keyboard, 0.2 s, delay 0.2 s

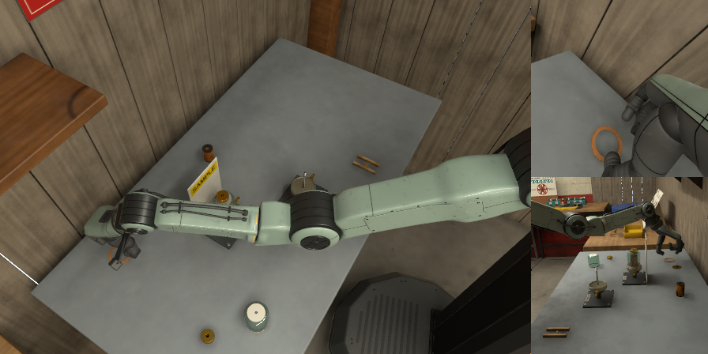R -369 940 444, -1 100 1, -92 -1 40, 35, tips 21 19 135, 21 93 136, 8 53 90, -13 48 80. Camera 974, 0 82 57, 100 0 0

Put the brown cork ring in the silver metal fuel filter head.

> d1 f5 s1 z3
